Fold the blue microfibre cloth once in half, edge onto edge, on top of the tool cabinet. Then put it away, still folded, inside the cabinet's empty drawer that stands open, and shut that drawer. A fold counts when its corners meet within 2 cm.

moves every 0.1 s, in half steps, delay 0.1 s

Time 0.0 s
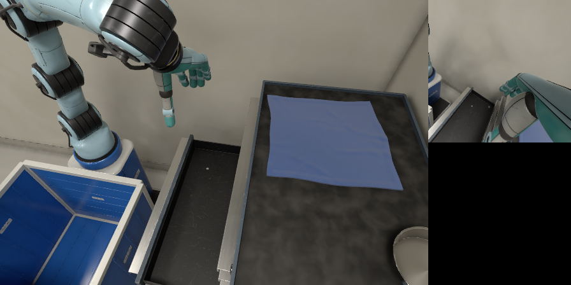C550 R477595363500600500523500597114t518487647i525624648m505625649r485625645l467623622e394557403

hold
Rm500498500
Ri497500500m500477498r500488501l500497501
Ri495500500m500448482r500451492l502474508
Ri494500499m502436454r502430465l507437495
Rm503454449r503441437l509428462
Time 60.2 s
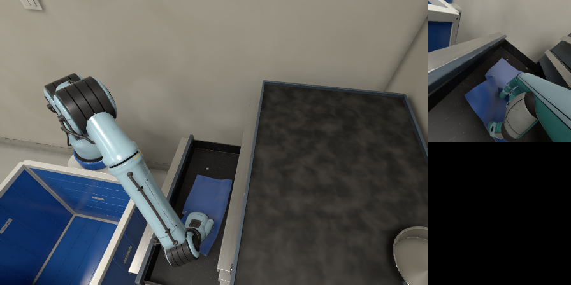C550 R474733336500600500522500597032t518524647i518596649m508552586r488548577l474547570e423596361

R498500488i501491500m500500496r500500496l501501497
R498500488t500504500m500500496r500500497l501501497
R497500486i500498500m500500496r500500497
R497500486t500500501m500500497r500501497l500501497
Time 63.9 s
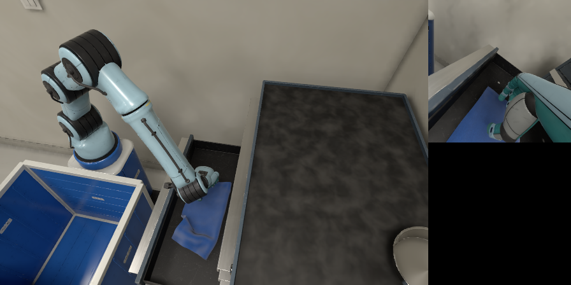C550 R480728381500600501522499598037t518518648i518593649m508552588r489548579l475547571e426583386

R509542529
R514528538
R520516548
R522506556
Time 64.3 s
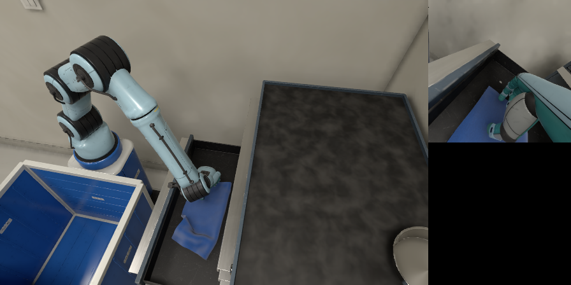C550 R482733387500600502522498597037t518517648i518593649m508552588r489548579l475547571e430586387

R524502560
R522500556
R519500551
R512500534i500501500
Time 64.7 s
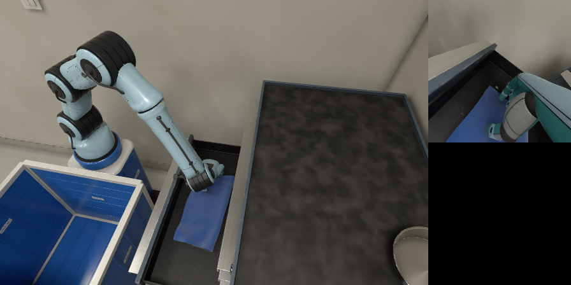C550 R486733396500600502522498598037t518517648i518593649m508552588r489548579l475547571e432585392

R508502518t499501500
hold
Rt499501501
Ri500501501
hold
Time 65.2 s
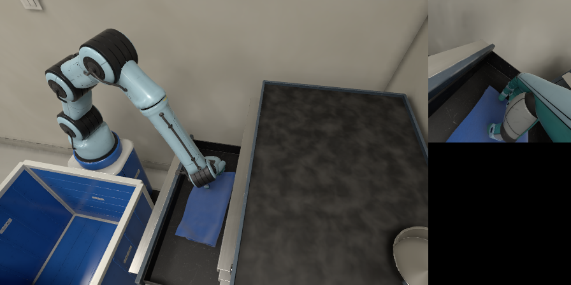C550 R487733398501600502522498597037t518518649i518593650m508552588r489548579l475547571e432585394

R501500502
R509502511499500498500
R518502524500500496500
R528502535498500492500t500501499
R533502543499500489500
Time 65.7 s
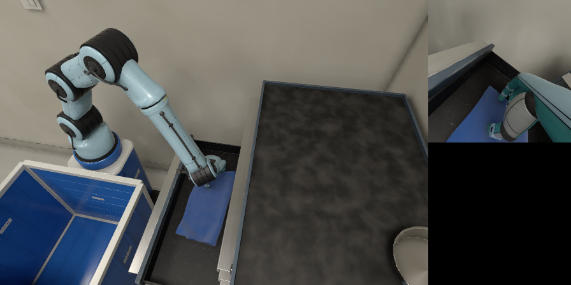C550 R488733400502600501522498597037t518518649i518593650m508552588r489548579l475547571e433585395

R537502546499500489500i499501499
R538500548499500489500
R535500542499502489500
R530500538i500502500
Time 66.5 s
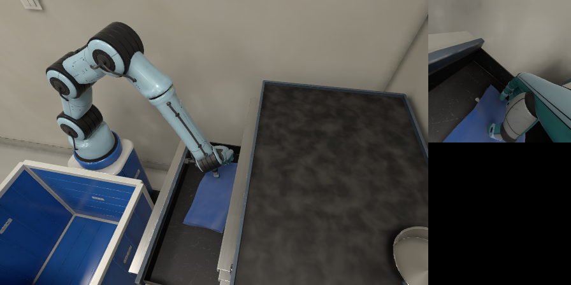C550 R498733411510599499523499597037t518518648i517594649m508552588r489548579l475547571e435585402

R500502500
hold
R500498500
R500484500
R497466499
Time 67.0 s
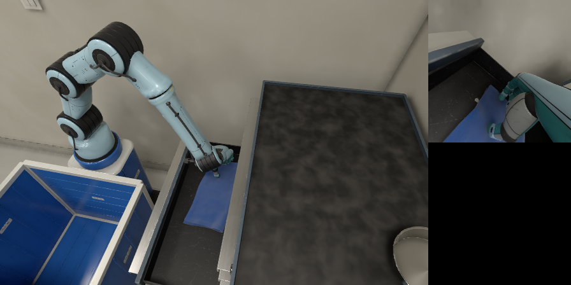C550 R498733411510599499523498597037t518518648i518594649m508552588r489548579l475547571e434585402

R494446501
R487428501499500503500t500499500i500499500
R474414503499500507500
R463404503501500511500
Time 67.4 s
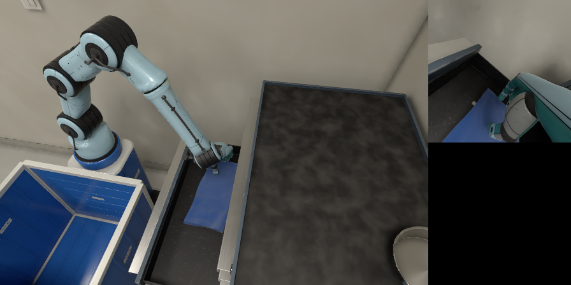C550 R496725411510599499523498597037t518518648i518594649m508552588r489548579l475547571e428578405

R454406503502500515500
R454412503502500515500
R458428503501500513500
R467446502501500511500
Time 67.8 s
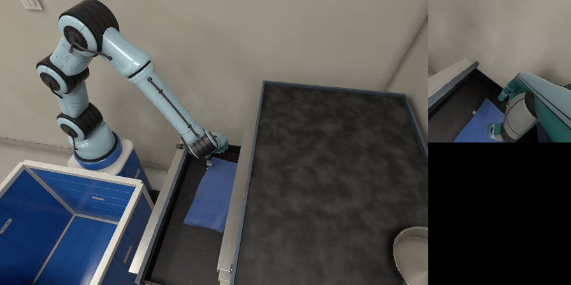C550 R489711412504600500523499597037t518518648i518593649m508552588r489548579l475547571e418570408

R480466502
hold
hold
hold
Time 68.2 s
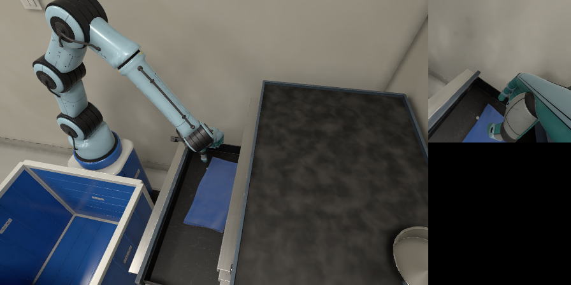C550 R486705412500600500523500597037t518518648i518593649m508552588r489548579l475547571e415568409

hold
R482500501
R462500501
R433500503e463478504
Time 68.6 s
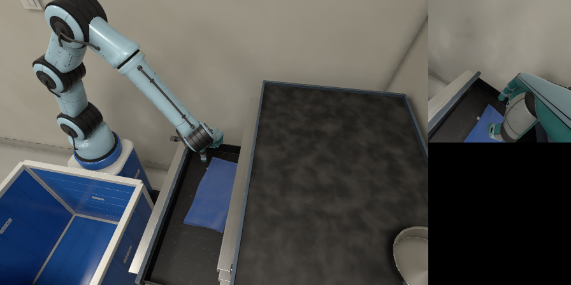C550 R484705412500600500523500597037t518518648i518593649m508552588r489548579l475547571e414567409

R412500503
R389498502
R374498504
R365498504
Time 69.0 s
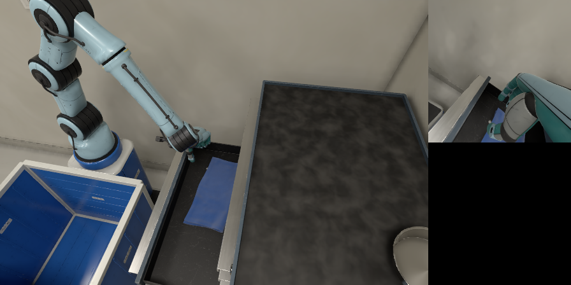C550 R468705412501600500523500597037t518518648i518593649m508552588r489548579l475547571e404563411

R362500506
R362504511
R361510518
R364518523
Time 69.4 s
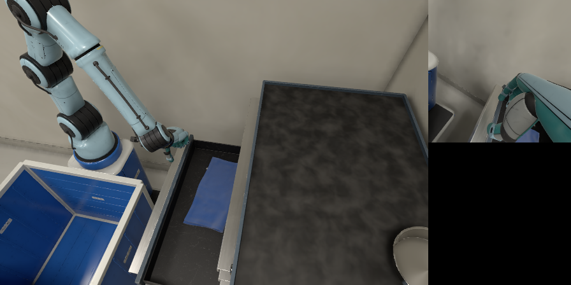C550 R447705414501600500523499597037t518518648i518593649m508552588r489548579l475547571e390559415

R369530527
R392558524e472512504
R421588519
R454614512
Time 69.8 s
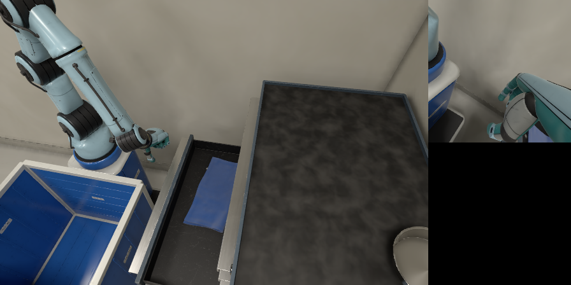C550 R429713417501600500523499597037t518518648i518593649m508552588r489548579l475547571e384560416

R476626506
R490622503
R496610500
R497588499e549568466
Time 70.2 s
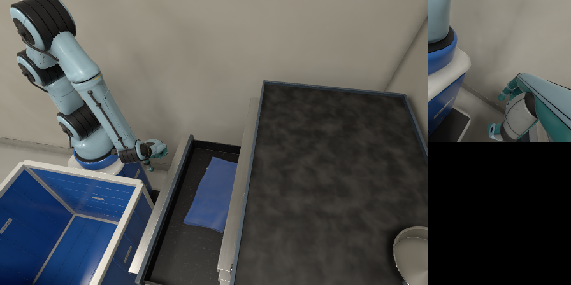C550 R426732418500600501523499597037t518518648i518593649m508552589r489548579l475547571e399571405

R498566501e523556485
R498540501e503536498
R500520500
hold
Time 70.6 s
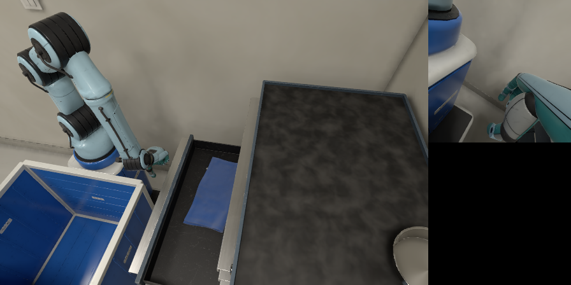C550 R426741418500600500523500597037t518518648i518593649m508552588r489548579l475547571e402578403

hold
hold
R516500496e499506507
R533500493e501510511
R550500488e509512509
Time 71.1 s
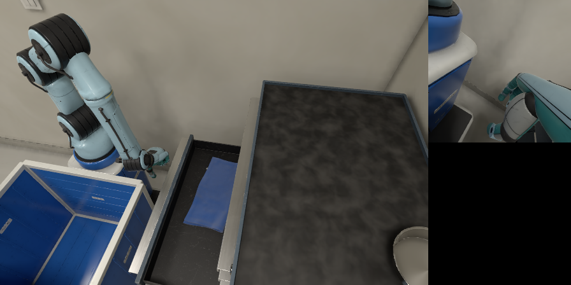C550 R427741418500600500523500597037t518518648i518593649m508552588r489548579l475547571e402579403

R559500487
R565500485499502498500
R571500483497506495500
R585500480496512493500
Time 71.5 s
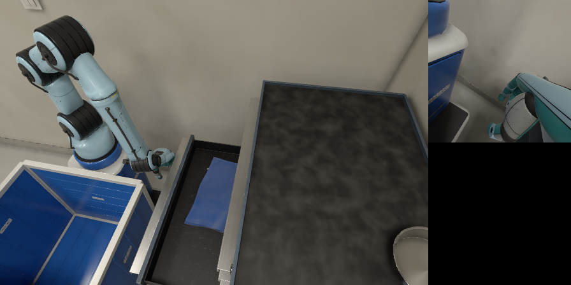C550 R436741416501600500523500597037t518518648i518593649m508552588r489548579l475547571e404581404

R594500480494516490500
R602500477494520485500l500499501
R607500475493522483500
R607500475493524483500
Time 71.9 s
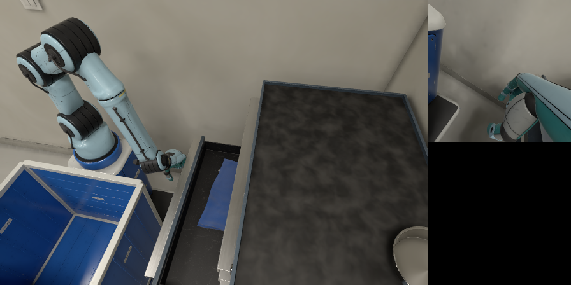C550 R452741412508600495532502595037t518518648i518593649m508552588r489548579l475546571e407583405

R607500475493524483500
R607500475493524483500e500528516
R605500475493524483500e491536521
R607500475492524482500e488542523
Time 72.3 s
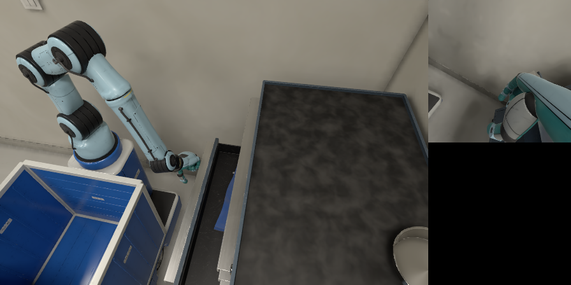C550 R467742409514599491542503591037t518518648i518593649m508552588r489548579l475546571e408587407

R606500477492524482500l500501500e486546524
R606500477492524482500e484552525
R605500478494522481500e481558524
R594500480494520485500l499500500e486556519
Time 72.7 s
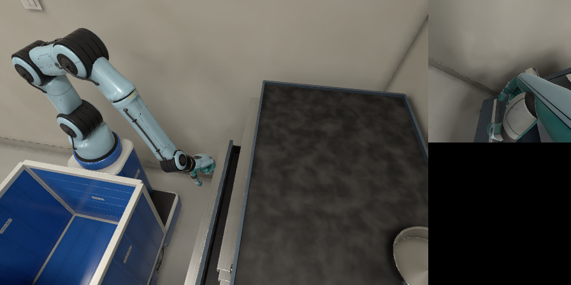C550 R485742405521596484554502584037t518518648i518593649m508552588r489548579l475547571e407594411

R582500482495516487500
R567500485
R557500487499506494500
R550498488500504496500
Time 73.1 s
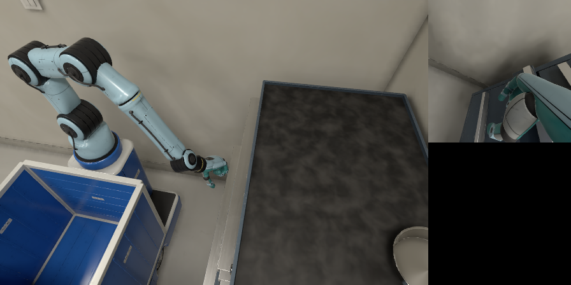C550 R498742402526594480560501580037t518518648i518593649m508552588r489548579l475546571e407600412

R546498488
R544500489
R541500491
R530500492
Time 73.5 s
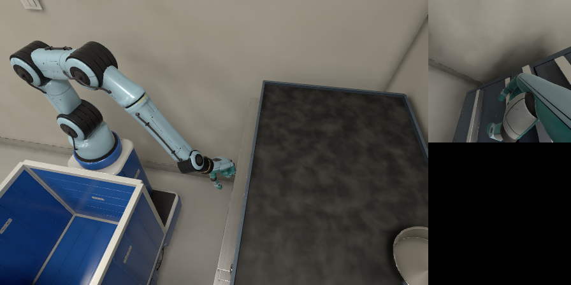C550 R505742400527594479561500579037t518518648i518593649m508552588r489548579l475546571e411603411

hold
hold
hold
hold
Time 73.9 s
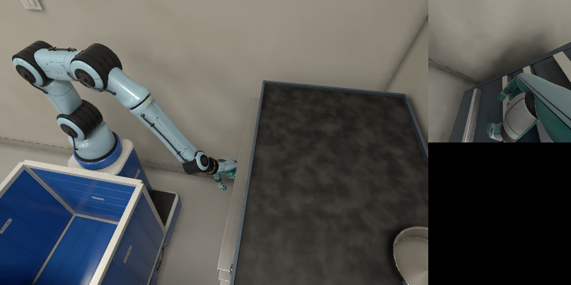C550 R508742399527594479562500579037t518518648i518593649m508552588r489548579l474546571e413603410

R484496504t500496500i499504500
R465494508t500493500i499508500
R440488515t500490500i500510500
R421480519t500490500i500509500
R409460521e422452528
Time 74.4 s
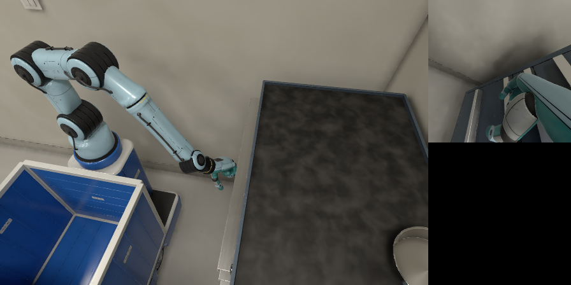C550 R502741401527594479562500579050t518510648i518602649m508552589r489548579l474546571e407601413

R404442521t500497500i500503500e412440531
R412430519e415434532
R425428517
R442440514
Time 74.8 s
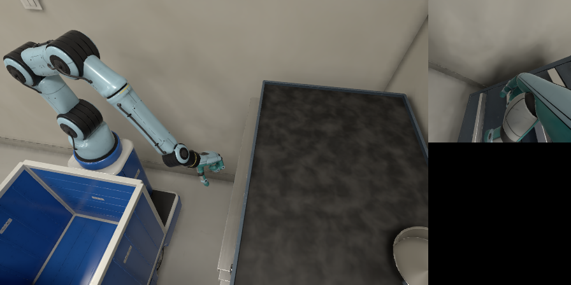C550 R488732404528594479562499579056t518505648i518606649m508552588r489548579l474546571e393591418

R458452512
R474470507
hold
hold
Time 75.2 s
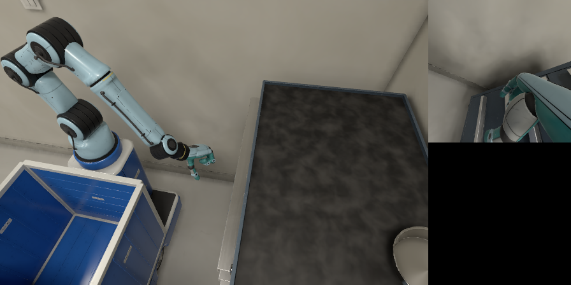C550 R481725405528594479562499579056t518505648i518606649m508552588r489548579l474546571e386587420

hold
hold
hold
hold
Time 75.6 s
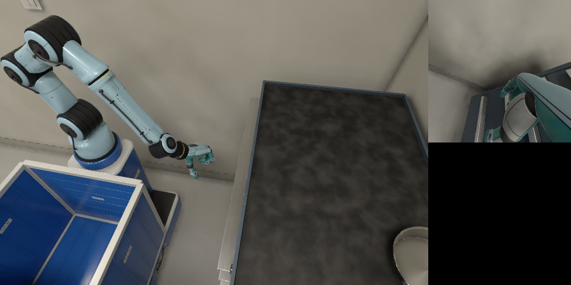C550 R481724406527594479562500579056t518505648i518606649m508552588r489548579l474546571e386586420

hold
hold
hold
hold
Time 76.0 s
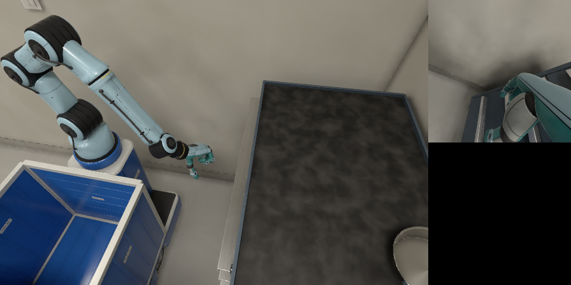C550 R481724406527594479562500579056t518505648i518606649m508552588r489548579l474546571e386586420

hold
hold
hold
hold
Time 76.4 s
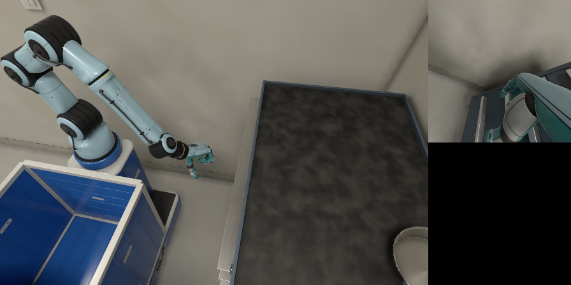C550 R481724406527594479562500579056t518505648i518606649m508552588r489548579l474546571e386586420

done
